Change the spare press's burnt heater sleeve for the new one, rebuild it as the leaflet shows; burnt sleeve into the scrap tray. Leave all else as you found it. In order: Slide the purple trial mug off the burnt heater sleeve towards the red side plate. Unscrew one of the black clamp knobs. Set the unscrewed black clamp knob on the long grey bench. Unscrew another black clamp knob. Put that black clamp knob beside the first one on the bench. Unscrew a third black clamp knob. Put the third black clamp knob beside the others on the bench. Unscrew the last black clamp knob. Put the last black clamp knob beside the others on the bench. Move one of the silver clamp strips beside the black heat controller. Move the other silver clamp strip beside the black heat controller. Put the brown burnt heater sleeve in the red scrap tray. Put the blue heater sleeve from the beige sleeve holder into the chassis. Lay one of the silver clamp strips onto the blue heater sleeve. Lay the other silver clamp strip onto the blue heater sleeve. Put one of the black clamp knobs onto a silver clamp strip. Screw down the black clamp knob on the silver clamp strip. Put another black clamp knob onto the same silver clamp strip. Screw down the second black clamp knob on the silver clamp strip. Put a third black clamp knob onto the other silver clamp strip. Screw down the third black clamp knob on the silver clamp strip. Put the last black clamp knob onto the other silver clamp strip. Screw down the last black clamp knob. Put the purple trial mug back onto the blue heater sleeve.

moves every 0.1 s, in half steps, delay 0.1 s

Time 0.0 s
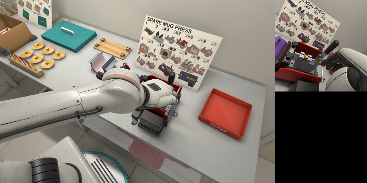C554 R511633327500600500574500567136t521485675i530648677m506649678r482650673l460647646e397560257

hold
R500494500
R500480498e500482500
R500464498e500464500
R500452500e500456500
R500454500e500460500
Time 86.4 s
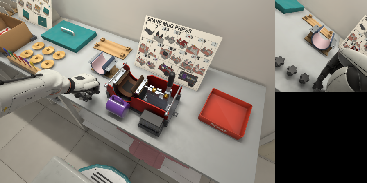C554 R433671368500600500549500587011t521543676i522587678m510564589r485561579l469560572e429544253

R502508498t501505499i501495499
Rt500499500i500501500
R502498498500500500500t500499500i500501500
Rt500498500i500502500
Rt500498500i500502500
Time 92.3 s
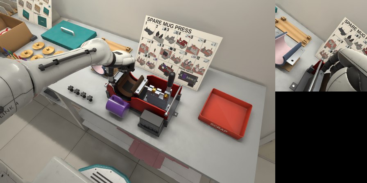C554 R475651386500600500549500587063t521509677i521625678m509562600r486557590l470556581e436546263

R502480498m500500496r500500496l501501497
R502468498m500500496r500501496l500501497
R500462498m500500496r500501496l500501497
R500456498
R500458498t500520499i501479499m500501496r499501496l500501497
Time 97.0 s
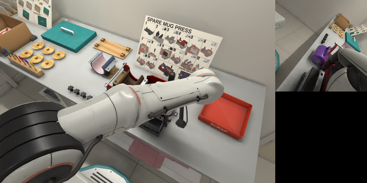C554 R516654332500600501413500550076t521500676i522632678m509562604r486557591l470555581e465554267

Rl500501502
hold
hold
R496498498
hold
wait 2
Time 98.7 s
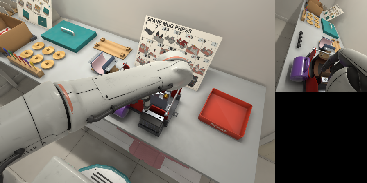C554 R499638345500600499448501585070t521505677i522628678m509562605r486557593l470555584e445546257

R504502538504548500500t500499500
R508504538502550498500
R508506538502550498500
R508504538504550498500
R510506538504548498500
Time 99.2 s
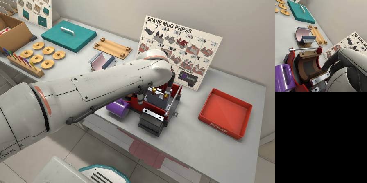C554 R500639356499600499491501600072t521503677i522630678m508562605r486557593l470555585e439545254

R510506538502548496500
R510506536502546496500
R508504534502544496500
R508504532502542496500
R508504532502540498500
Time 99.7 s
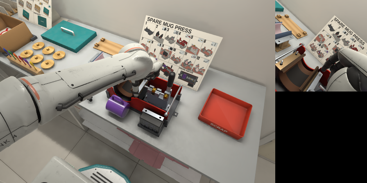C554 R502641366499600500535501594072t521503677i522630678m508562605r486557593l470555585e437545254

R506502522502526498500
R502500508500510496500
R500498500500502496500
hold
hold
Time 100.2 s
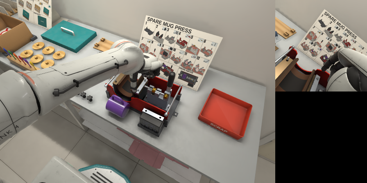C554 R503641370500600500549500587072t521503677i522630678m508562605r486557593l470555585e437545256

hold
hold
R502516498
R502534498
R502544498
R500540496
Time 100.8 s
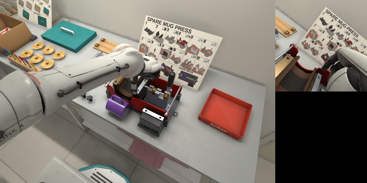C554 R503646370500600500549500587072t521503677i522630678m508562605r486557593l470555585e438545257

R500522496
R500506498
hold
Rt500503500i500496500
Rt500505500i500494500
Ri500494500
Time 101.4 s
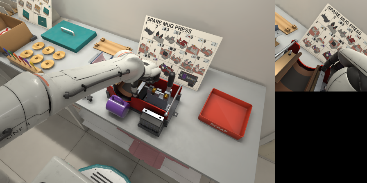C554 R503651370500600500549500587069t521504677i522628678m508562605r486557593l470555585e439546259

Rt500505500i500494500
hold
Rt500511500i500488500m501500496r500501497l500501497
Rt501518500i501481500r500500496l500500496
Rt501519500i501480500m501500495r500500496l501500496
Rt501521499i502479499m500500495r500500496l501501496
R500490498r500500496l501501496
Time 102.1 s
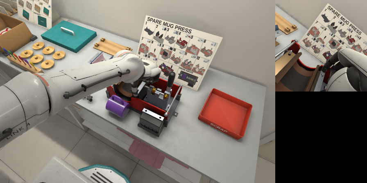C554 R503651370500600500549500587064t522507677i521623678m509562601r486557590l470556581e439546259

R500480498t500522499i501480499m500500496r500500496
R500470498m500500496r499501496l500501497
R500462498m500500496r499501496l500501497
R500456498t501521500m500500496r499501496l500501497
R500458498m500500496r500501497l500501497
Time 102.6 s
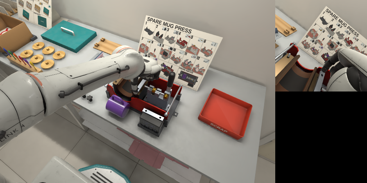C554 R504645370500600501549499587064t521508676i521623678m509562594r486558584l470558576e438545257

R498474498
R498490498m500501497r500502498l500501498
hold
hold
R498498486500484502500m500501500r499502499
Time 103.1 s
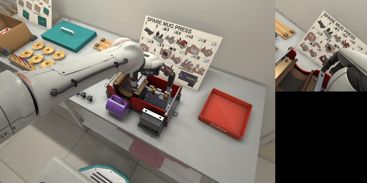C554 R503640370500600500549499587064t521507677i521623678m509563589r486559580l469559572e437545255

R494498472500468502500
R492496464500460500500
R492496464500458500500
R492498462500456502500
R492498460500454502500
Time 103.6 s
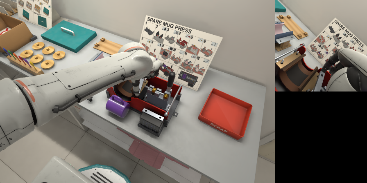C554 R502639363501600500524500597065t521507677i521623678m509564589r485561579l469559572e437545253

R492496460500452502500
R490496460500452502500
R490498460500452502500
R492500460498452504500
R496500460498454504500
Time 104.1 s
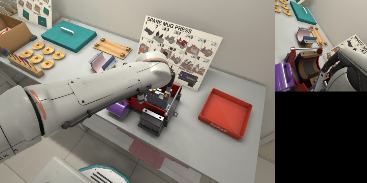C554 R499639353502600501479499598065t521507677i521623678m509564589r485561579l469559572e438545253

R498500458498452502500
R500502456498452502500
R508504454496454504500
R520508450496454502500
R530512446496456502500
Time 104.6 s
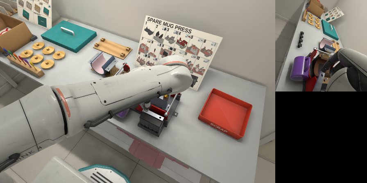C554 R499639342501600502439499579065t521507677i521623678m509564589r485561579l469559572e445546256

R546520440496456502500
R562530436496458502500
R550546452496472502500
R526560474496486502500
R506552490
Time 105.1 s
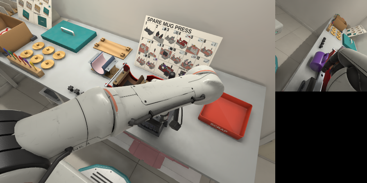C554 R512646327500600502414499551065t521507677i521623678m509564589r485561579l469559572e458550262

R498530498t501518500i501483500
R498512498t500508500i500493500
Rt500499500i500501500
Ri500501500
Rt500498500i500501500
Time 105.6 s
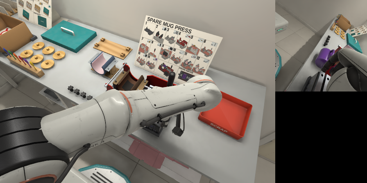C554 R512654326500600500413500550067t521506677i521625678m509564589r485561579l469559572e462552264

Rt500498500i500501500
Rt500495500i500504500m500500501r500500501l500500501
Rt500494500i500509500m500499507r500499502l500499502
Rt500496500i500507500m500497510r500497509l501497508
Rt500499500i500503500m500498511r500498506l501498505
Rm500500508r501496506l501498508
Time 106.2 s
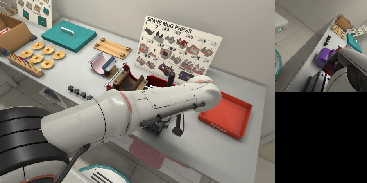C554 R512654326500600500413500550076t521500677i521633678m509562597r486559585l469557577e462552264

Rm500500506r500498505l501499506
hold
Rr500500503
Rr500501502
Rr500501502
R498476500r500501502
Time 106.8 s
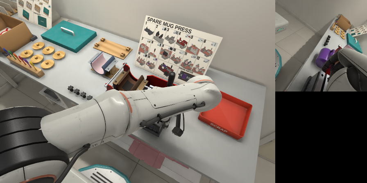C554 R512654326500600500413500550076t521500677i521633678m509561605r486557592l470555584e462552264

R496450502
R476434520500512500500
R452438542500526500500t501502500i501497500
R436450564498532500500t501507500i501492500
R436468578498530498500t500512500i500487500
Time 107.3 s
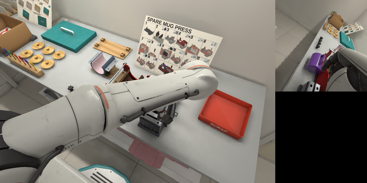C554 R506641332500600500420500560074t521501677i521631678m509561605r486557593l470555584e455549261

R450482594498514494500t500512500i500487500
R470490606496494490500t500511500i500487500
R486498612494480488500t500510500i500487500
R494502614494474488500t500510500i500488500
R498502596494474488500t500510500i500488500
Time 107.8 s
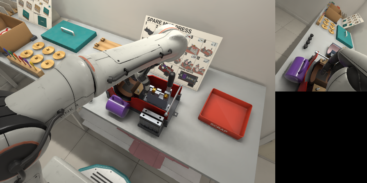C554 R497637359508599493421511560046t521519677i521610678m509561605r486557594l470555584e453551269

R498502576496478490500t500509500i500489500
R498502544500488494500t500510500i500489500
Rt500510500i500491500
Rt500511500i500496500
R500498498502500500500t500501500
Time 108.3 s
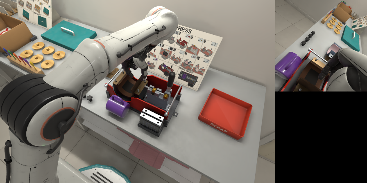C554 R497638373515598491414517549023t521533677i522594678m509561605r486557594l470555584e458558284

R500498498t500505499i500493499m500500499r500500498l500500499
Rt500502500i500498500m500500501r500500501l500500501
Rt500504499i500497499m500501500r499500500l501500500
R500500498t500499500i499502500m500501501r500500501l501500501
R500510498t500502500i500499500
